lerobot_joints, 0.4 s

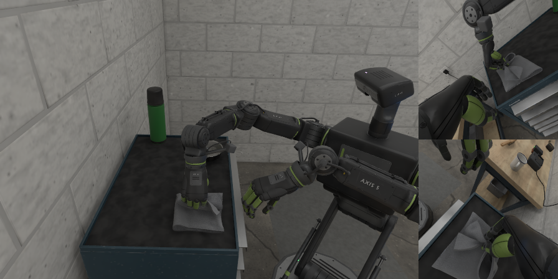R joints 115 33 -114 50 121 -83 -31, 588 -294 73, -27 -25 -93, 65 66 -37, 0, tips 15 37 126, 22 52 126, 3 50 125, -13 47 122, -28 49 109. L joints 106 10 -82 80 81 -62 32, 537 -119 133, 12 -12 -99, -71 68 -17, 28, tips 15 -25 124, 21 -68 126, 4 -68 125, -12 -69 122, -28 -71 109. Torso joints 349. Camera 1040 188 673, -61 -62 -49, -72 70 2
{"right_j1.pos": 115.1, "right_j2.pos": 32.8, "right_j3.pos": -114.0, "right_j4.pos": 50.2, "right_j5.pos": 120.6, "right_j6.pos": -83.3, "right_j7.pos": -31.0, "right_grip.pos": 0, "right_thumb_x.pos": 15.1, "right_thumb_y.pos": 36.9, "right_thumb_z.pos": 125.8, "right_index_x.pos": 22.0, "right_index_y.pos": 52.2, "right_index_z.pos": 126.2, "right_middle_x.pos": 2.6, "right_middle_y.pos": 50.4, "right_middle_z.pos": 125.0, "right_ring_x.pos": -13.0, "right_ring_y.pos": 47.2, "right_ring_z.pos": 121.5, "right_little_x.pos": -27.5, "right_little_y.pos": 49.1, "right_little_z.pos": 109.0, "left_j1.pos": 106.0, "left_j2.pos": 9.8, "left_j3.pos": -81.8, "left_j4.pos": 79.7, "left_j5.pos": 80.7, "left_j6.pos": -61.9, "left_j7.pos": 31.9, "left_grip.pos": 29, "left_thumb_x.pos": 14.7, "left_thumb_y.pos": -24.9, "left_thumb_z.pos": 124.5, "left_index_x.pos": 20.6, "left_index_y.pos": -68.1, "left_index_z.pos": 125.7, "left_middle_x.pos": 3.9, "left_middle_y.pos": -68.3, "left_middle_z.pos": 125.2, "left_ring_x.pos": -12.4, "left_ring_y.pos": -68.8, "left_ring_z.pos": 122.0, "left_little_x.pos": -27.6, "left_little_y.pos": -70.6, "left_little_z.pos": 109.4, "t1.pos": 349.2}

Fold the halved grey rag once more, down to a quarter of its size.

{"right_j1.pos": 113.3, "right_j2.pos": 31.1, "right_j3.pos": -113.7, "right_j4.pos": 48.7, "right_j5.pos": 120.0, "right_j6.pos": -82.2, "right_j7.pos": -30.9, "right_grip.pos": 0, "right_thumb_x.pos": 19.5, "right_thumb_y.pos": 77.7, "right_thumb_z.pos": 104.3, "right_index_x.pos": 18.4, "right_index_y.pos": 30.7, "right_index_z.pos": 115.6, "right_middle_x.pos": 4.6, "right_middle_y.pos": 40.8, "right_middle_z.pos": 119.6, "right_ring_x.pos": -12.9, "right_ring_y.pos": 47.1, "right_ring_z.pos": 121.5, "right_little_x.pos": -27.5, "right_little_y.pos": 49.1, "right_little_z.pos": 109.0, "left_j1.pos": 106.0, "left_j2.pos": 9.8, "left_j3.pos": -81.8, "left_j4.pos": 79.7, "left_j5.pos": 80.7, "left_j6.pos": -61.9, "left_j7.pos": 31.9, "left_grip.pos": 29, "left_thumb_x.pos": 14.8, "left_thumb_y.pos": -24.7, "left_thumb_z.pos": 124.5, "left_index_x.pos": 20.5, "left_index_y.pos": -68.1, "left_index_z.pos": 125.7, "left_middle_x.pos": 3.9, "left_middle_y.pos": -68.1, "left_middle_z.pos": 125.1, "left_ring_x.pos": -12.3, "left_ring_y.pos": -68.9, "left_ring_z.pos": 121.9, "left_little_x.pos": -27.4, "left_little_y.pos": -70.4, "left_little_z.pos": 109.3, "t1.pos": 349.2}
